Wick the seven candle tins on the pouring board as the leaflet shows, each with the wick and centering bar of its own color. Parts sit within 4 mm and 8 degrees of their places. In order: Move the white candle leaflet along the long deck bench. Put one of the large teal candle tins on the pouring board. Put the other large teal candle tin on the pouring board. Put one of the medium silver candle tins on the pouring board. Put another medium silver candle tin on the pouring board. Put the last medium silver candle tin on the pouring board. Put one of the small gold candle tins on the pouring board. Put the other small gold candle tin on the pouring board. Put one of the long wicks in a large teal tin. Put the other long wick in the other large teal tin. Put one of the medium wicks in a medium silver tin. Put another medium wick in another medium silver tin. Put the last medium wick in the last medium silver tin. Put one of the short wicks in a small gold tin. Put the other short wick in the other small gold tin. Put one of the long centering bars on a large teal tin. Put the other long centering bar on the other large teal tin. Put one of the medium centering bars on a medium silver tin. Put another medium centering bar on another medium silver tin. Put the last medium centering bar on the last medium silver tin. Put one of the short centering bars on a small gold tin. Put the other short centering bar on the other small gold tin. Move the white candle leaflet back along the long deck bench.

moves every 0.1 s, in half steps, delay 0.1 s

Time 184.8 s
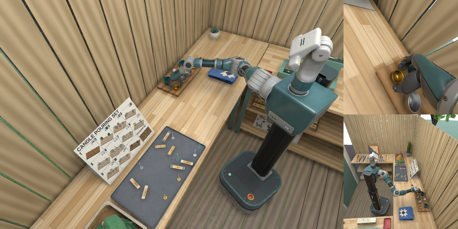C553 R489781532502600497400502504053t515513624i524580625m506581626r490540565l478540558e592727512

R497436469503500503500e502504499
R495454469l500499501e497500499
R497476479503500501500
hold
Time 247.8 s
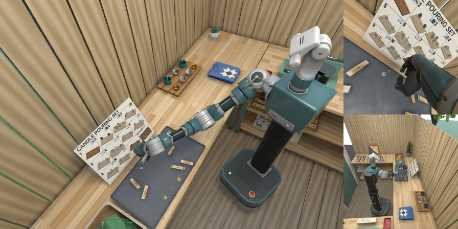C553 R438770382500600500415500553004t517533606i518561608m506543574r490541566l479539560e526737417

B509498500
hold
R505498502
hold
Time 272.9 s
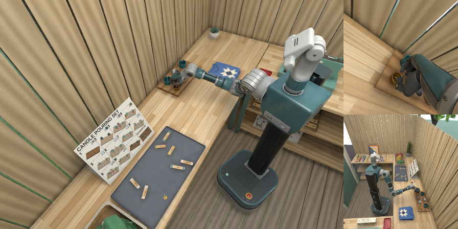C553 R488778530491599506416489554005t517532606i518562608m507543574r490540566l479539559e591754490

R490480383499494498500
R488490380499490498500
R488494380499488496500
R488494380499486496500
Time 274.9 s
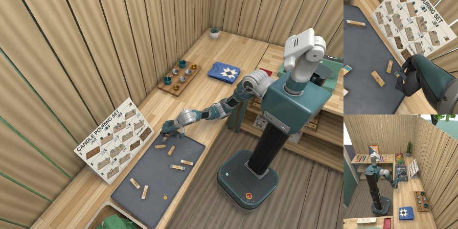C553 R478770413497600502401496513004t517533606i518561608m507543574r490540566l479539559e559765454

R493492380497486499500
R491492381497486499500
R493492380499484498500
R494494382499484498500e467478427
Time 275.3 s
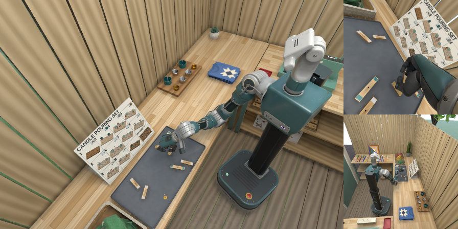C553 R475769389498600501400498503004t517533606i518561608m507543574r490540566l479539559e552764438

R494492382499486498500e468474426
R494492382497488499500e462468433
R495492379498492501500e451456447
R494494382498494501500e447448448
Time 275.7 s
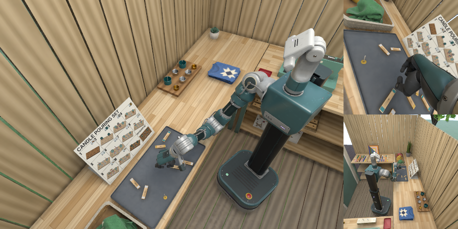C553 R473768365500600500400500493004t517533606i518561608m507543574r490540566l479539559e545759423

R494496393e448444452
R496500405e454446456
R497508432e470462467
R499514460
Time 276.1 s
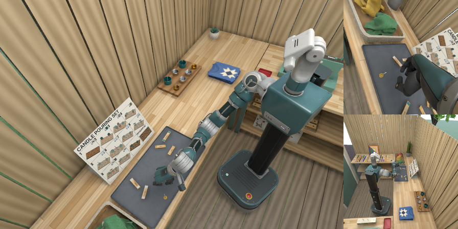C553 R472768342500600500400500490004t517533606i518561608m507543574r490540566l479539559e535748413

R502512484
hold
R504500500500500500500
hold
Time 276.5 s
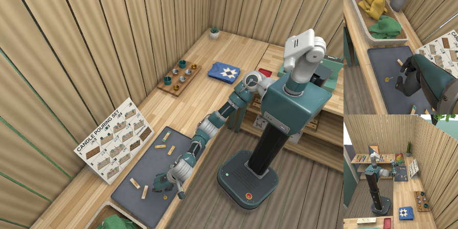C553 R471770337500600500400500491004t517533606i518561608m507543574r490540566l479539559e533746410

hold
R502498499
R502502499
R502524499
R502548499
R502562499
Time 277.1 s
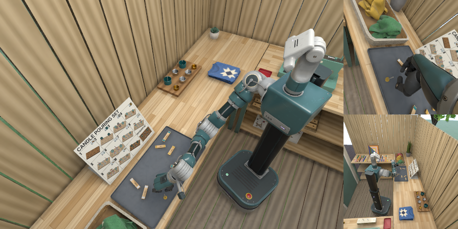C553 R471772337500600500400500491004t517533606i518561608m507543574r490540566l479539559e534746410

R502560499
R503550501
R503536501
R503518501
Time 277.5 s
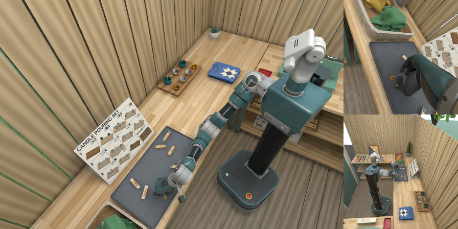C553 R471784337500600500400500490004t517533606i518561608m507543574r490540566l479539559e537749411

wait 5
R503498501
hold
hold
Rt500504500i500495500
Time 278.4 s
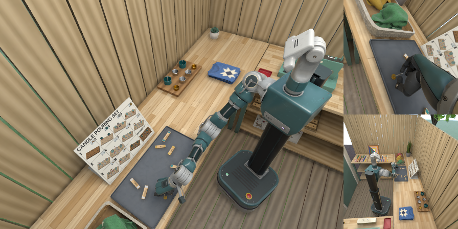C553 R471786337500600500400500490004t517533606i518561608m507543574r490540566l479539559e537750411

hold
Ri500495500
Rt500502500i501495500
Ri501495500
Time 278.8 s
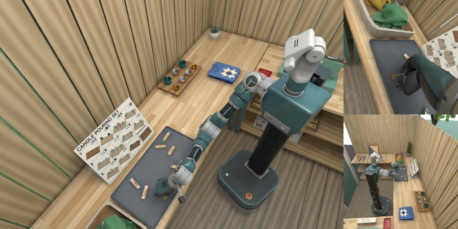C553 R471786337500600500400500490000t517537607i519556608m507543574r490540566l479539559e537750411

Rt500502500
Rt500498499i500499499
Rt500499499m500500499r500500499l500500499
R504490500t500501499i500498499m500500498r500500498
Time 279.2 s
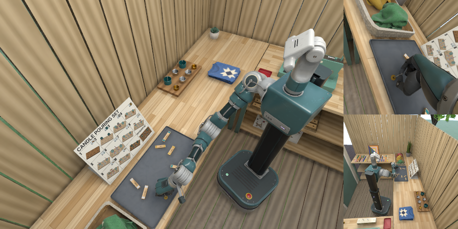C553 R471786337500600500400500490000t517536606i519553608m507543574r490540566l479539559e537750411

R504474500l500500498
R503458501
R500448500i500498499m500500499
R502454499
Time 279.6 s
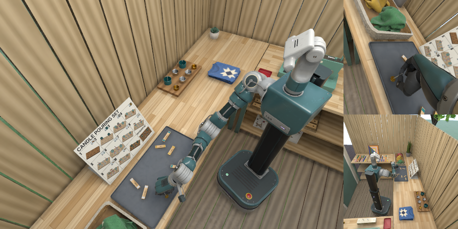C553 R471779337500600500400500491000t517537606i519552608m507543572r490540564l479539558e536748411

R502474499r500501499
R503492501
hold
hold
R507498523
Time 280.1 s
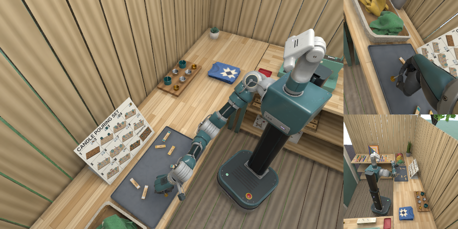C553 R471776337500600500400500490000t517537606i519552608m507543572r490541563l479539557e535748411

R514498551e500516549
R519496585500502500500e503526578
R525494604500504500500e507530594
R526496614500506500500
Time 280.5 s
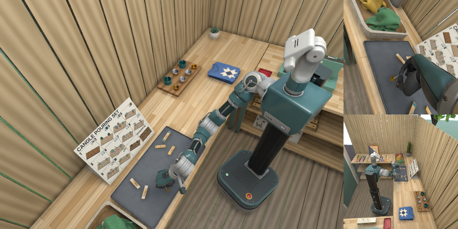C553 R473776346500600500400500491000t517537606i519552608m507543572r490541563l479539557e536751420

R527496616500506500500
R525496617501508502500
R525496617503510501500
R527496616503512501500
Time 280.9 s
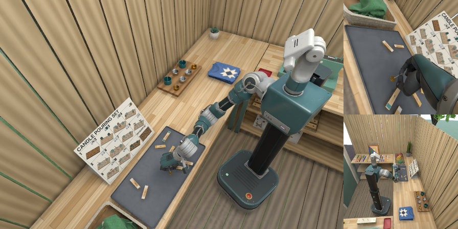C553 R478775370499600499400499495000t517537606i519552608m507543572r490541563l479539557e540756440

R528496618502512499500
R526496619500512500500e533492605
R526496619501512502500
R525496617503512501500
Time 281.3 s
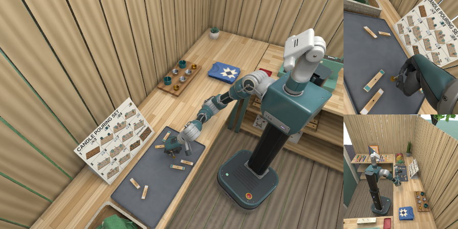C553 R483774393498600500400498503000t517537606i519552608m507543572r490541563l479539557e546757461

R527496616503512501500
R527496616503510501500
R528496618503510501500
R528494618501512502500
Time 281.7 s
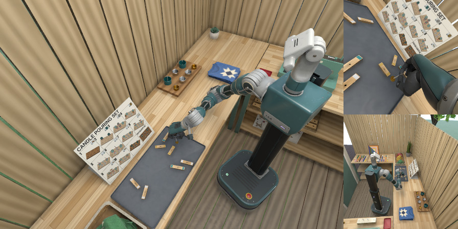C553 R488773417497600501401497511000t517537606i519552608m507543572r490541563l479539557e557753481

R528494618501512502500
R527496616503512501500
R527496616503512501500
R527496616503512501500
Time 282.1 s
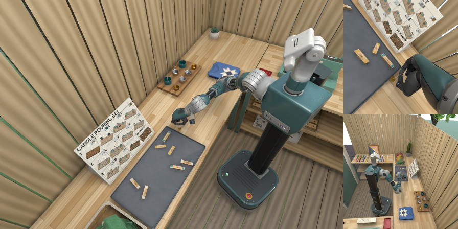C553 R493772441496600501402496518000t517537606i519552608m507543572r490541563l479539557e574747496

R528494618503512503500e598470534
R527496616503512503500e593468527
R527496616501512502500
R526496614501512502500
